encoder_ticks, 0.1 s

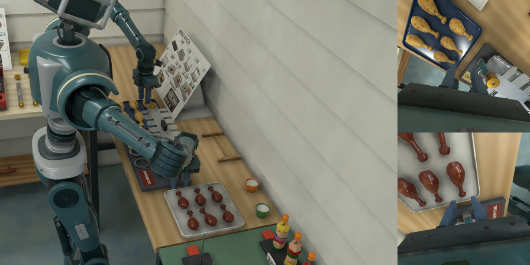R joints 80 62 -112 118 -104 58 151, 352 -228 65, -1 17 -99, -100 3 1, 34. L joints 107 54 -124 129 84 -70 -86, 342 218 156, 1 3 -100, 36 -93 -3, 34. Torso joints 498. Base. Camera -150 -1492 1209, 33 76 -56, 93 -34 9
2959,2749,778,3395,864,2708,3764,34,3261,2664,635,3515,2999,1257,1074,34,498,0,0,2048

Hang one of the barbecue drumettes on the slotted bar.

2953,2752,776,3390,864,2697,3762,34,3185,2662,622,3491,2919,1285,1387,34,499,0,0,2048
